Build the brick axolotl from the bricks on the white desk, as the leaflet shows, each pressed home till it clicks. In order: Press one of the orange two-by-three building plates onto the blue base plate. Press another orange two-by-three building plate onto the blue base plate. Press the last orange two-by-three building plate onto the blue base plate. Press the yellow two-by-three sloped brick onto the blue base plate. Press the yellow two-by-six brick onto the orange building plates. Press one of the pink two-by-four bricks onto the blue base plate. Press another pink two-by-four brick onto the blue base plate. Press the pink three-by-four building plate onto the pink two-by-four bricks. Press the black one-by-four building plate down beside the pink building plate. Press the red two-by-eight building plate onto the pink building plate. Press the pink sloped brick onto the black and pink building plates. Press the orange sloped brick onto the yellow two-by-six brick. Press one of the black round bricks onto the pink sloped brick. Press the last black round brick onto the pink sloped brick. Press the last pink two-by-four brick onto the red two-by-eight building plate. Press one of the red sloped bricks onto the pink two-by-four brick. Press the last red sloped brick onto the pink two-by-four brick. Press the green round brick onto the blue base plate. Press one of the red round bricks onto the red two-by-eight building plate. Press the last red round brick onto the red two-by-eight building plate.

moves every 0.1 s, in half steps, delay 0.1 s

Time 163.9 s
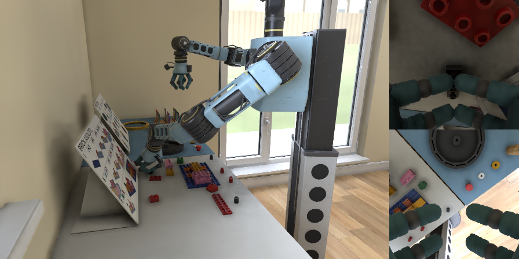C516 R487546599502600499543500590022t519481609i519519609m481520609r481480609e554509631 L452623539471588537421500439000t519507609i519491609m481494610r481507610e508552458

L506498499500500500500
L512498501
L521498506t500498499i500504498m500503498r500497498
L527498509t500497498
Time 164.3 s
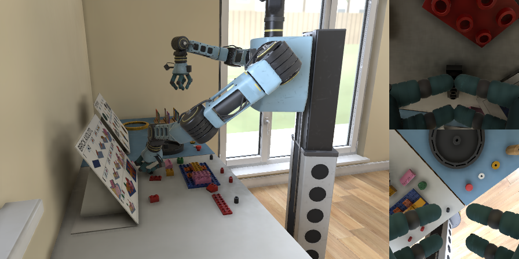C516 R486547599502600499543500590022t519481609i519519609m481520609r481480609e554509631 L453623539471588537421500439000t519508609i519492608m481494608r481507608e508552457

L529496509i500505497r500496498
L527496509i500504498r500497499e500500498
L519498506t500499499i500501499m500501499r500499499
L510498503t500501500i500499500m500499500r500502500
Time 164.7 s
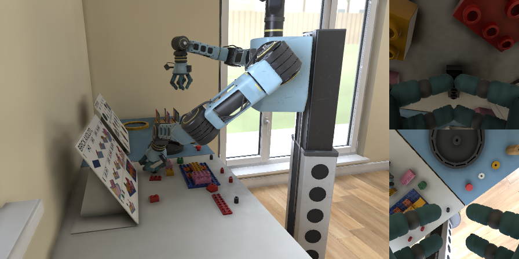C516 R486546599502600499543500590022t519481609i519519609m481520609r481480609e554509631 L457623541471588537421500439000t519508609i519492609m481494608r481506608e508553456

Lt500504500i500497500m500497500r500504500
Li500496500m500496500r500504500
Lt500503500m500496500r500504500
hold
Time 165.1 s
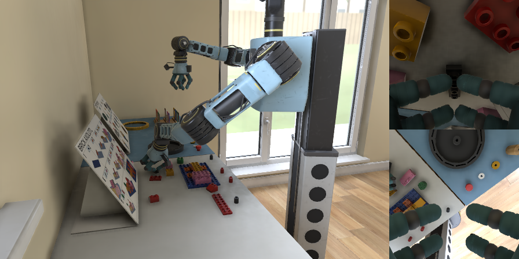C516 R486547599502600499543500590022t519481609i519519609m481520609r481480609e554509631 L458623541471588537421500439006t519511609i519489609m481491608r481510608e508553456

Lm500498501r500502501
Lm500498501
L502496498
L502490498
L502478498
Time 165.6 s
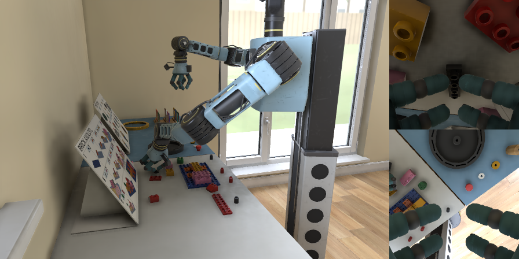C516 R486547599502600499543500590022t519481609i519519609m481520609r481480609e554509631 L458623541471588537421500439008t519512609i519488609m481488609r481512609e508553456

L502466498t500506500i500494500m500494500r500506500
L502456498t500510500i500490500m500490500r500510500
L500454498
L500464498
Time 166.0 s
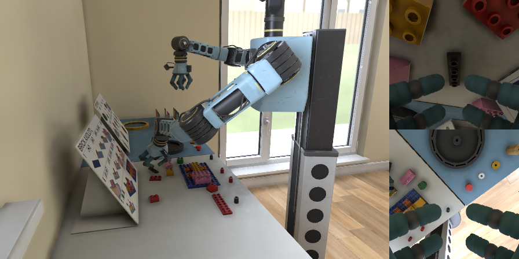C516 R486547599502600499543500590022t519481609i519519609m481520609r481480609e554509631 L458616541471588537421500439024t519520609i519480609m481480609r481520609e507551454

Lm500498500
hold
hold
hold
R494490487t500497501i500503501m500502501r500498500 L503478492
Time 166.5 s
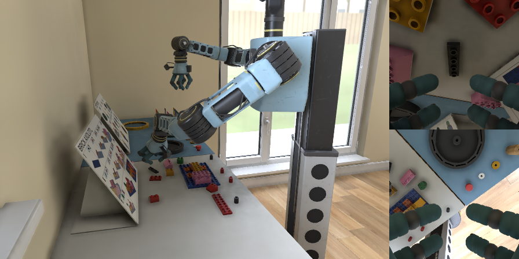C516 R486547599502600499543500590022t519481609i519519609m481520609r481480609e554509631 L457614541471588537421500439028t519522609i519478609m481478609r481522609e506551453

R487488473500502500500 L504458479
R475510453500506500500t500498500i500503500m500502500 L507436457498502498500
R464544434500510500500 L508426431496504496500
R456580416500516500500 L512422406491506493500
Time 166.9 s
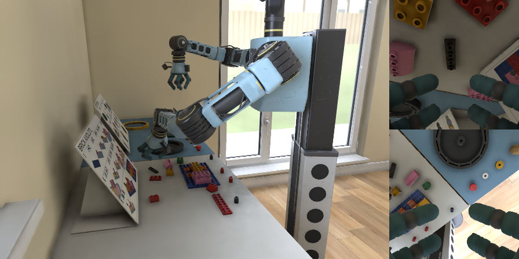C516 R483548593502600499545500589027t519478609i519522609m481522609r481478609e548510629 L458606536472589537420499440028t519522609i519478609m481478609r481522609e504549446

R451602407500520502500 L513422386489506491500
R451614401500526502500 L514424374487506489500
R451616401500528502500 L515426365485508490500e498454396
R451616401500530502500 L515428361485508488500
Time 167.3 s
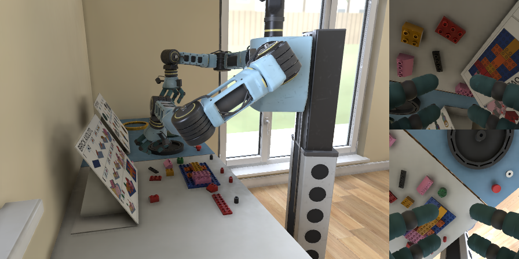C516 R474566578503600499557499582028t519478609i519522609m481522609r481478609e536516622 L461593516477592532418499442028t519522609i519478609m481478609r481522609e504543428

R451616403500530504500 L515426361483510488500
R451618403500532504500 L513426364483510488500
R453620403498530504500 L513424366481510488500
R453620405498528504500 L511424366480510486500
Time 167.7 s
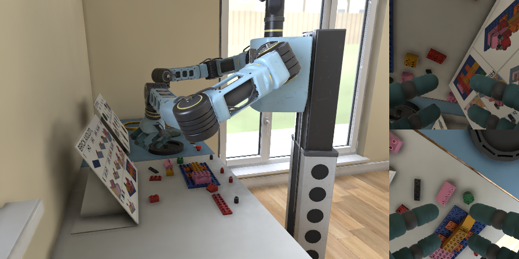C516 R466585562503600499570499571028t519478609i519522609m481522609r481478609e524525611 L463581494483596524415499447028t519522609i519478609m481478609r481522609e506535412

R455620406500526504500 L513422366480510486500
R458614416500522504500 L515424365480510486500
R464604428500518504500 L519426365481510488500
R474584449500512504500 L519426365481508488500
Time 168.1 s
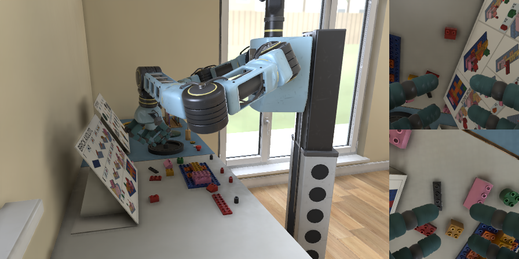C516 R459605548503600499579498561028t519478609i519522609m481522609r481478609e516534595 L465569471491598515413499452028t519522609i519478609m481478609r481522609e512526400

R486564467 L517426367481508490500
R496540484 L515424367483508490500
L513424370483508492500
L514430376485506492500
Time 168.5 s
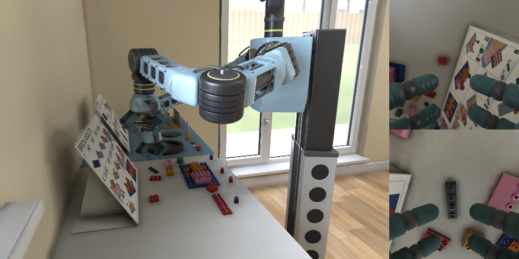C516 R457613543502600499581499559028t519478609i519522609m481522609r481478609e514538589 L468557449496600506410499456028t519522609i519478609m481478609r481522609e521519391

L515440388487506493500
L514452408491504495500
L510464432
L508478461
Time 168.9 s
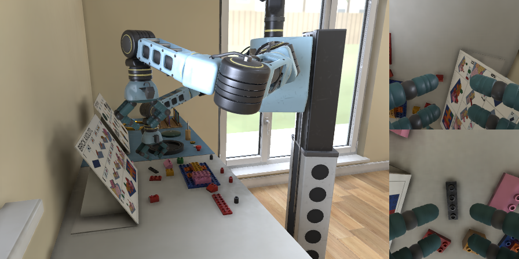C516 R457613543501600499581500559028t519478609i519522609m481522609r481478609e514538589 L470548432499600501409499458028t519522609i519478609m481478609r481522609e528514386

L504490483498500498500
hold
L502498500
hold
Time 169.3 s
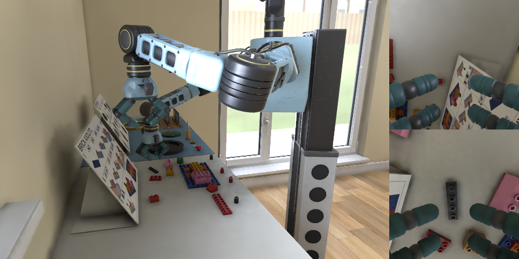C516 R457613543501600499581500559028t519478609i519522609m481522609r481478609e514538589 L470547430500600500409500458028t519522609i519478609m481478609r481522609e529513386

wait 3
L502498504
L503498506
hold
hold
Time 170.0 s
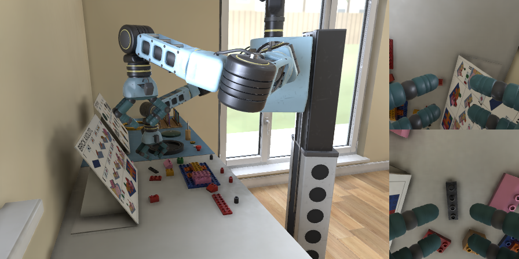C516 R457613543501600499581500559028t519478609i519522609m481522609r481478609e514538589 L470547430500600500409500458028t519522609i519478609m481478609r481522609e529513386

R502498502
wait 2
R500512502498498500500t500505500i500495500m500495500r500505500
R500528500498496500500
R500542498498494500500t500505500i500495500m500495500r500505500
R500546498500492502500t500505500i500495500m500495500r500505500
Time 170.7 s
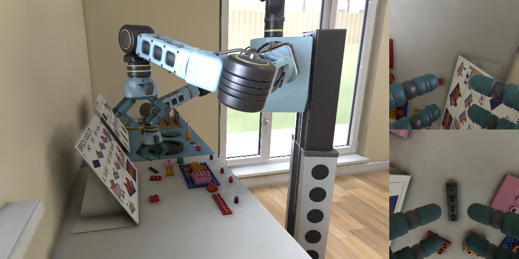C516 R457616543501600498580500560020t519483609i519518609m481518609r481482609e515539587 L470547430500600500409500458028t519522609i519478609m481478609r481522609e529513386

R498544500500494502500t500504500i500495500m500495500r500505500
R500538500t500501500i500499500m500499500r500502499
R500528500t500503498i500495497m500495497r500505497
R502518500t500501499i500498499m500498499r500502499
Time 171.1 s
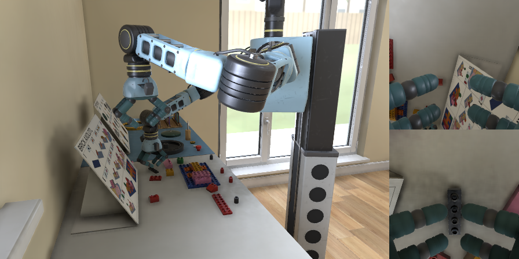C516 R456623543501600498578500563012t519486609i519515609m481514609r481486609e515542584 L470547430500600500409500458028t519522609i519478609m481478609r481522609e529513386

R502510500t500503498i500495497m500495497r500505497
R502506500t500504502i500497502m500497502r500504502
R502504500t500503502i500497502m500497502
R502504502t500504501i500497502m500497502r500503502
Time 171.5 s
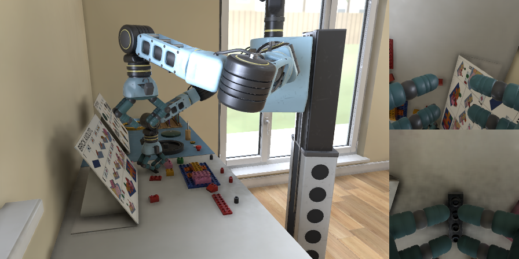C516 R456625542501600499578500563004t519490608i519510608m481510608r481491608e515542583 L470547430500600500409500458028t519522609i519478609m481478609r481522609e529513386

R502504502t500505500i500496501m500496501r500504501
Ri500495500m500495500r500504500
R504496500t500502499i500497498m500497498r500503498
R504494500t500504495i500492493m500493493r500507493
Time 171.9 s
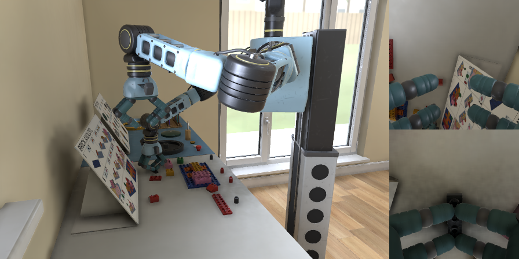C516 R456625543501600499578500563000t519493610i519508610m481508610r481493610e515542583 L470547430500600500409500458028t519522609i519478609m481478609r481522609e529513386

R504486500t500507493i500489490m500489490r500511490 L502498502
R502478502
R502470502
R502468500
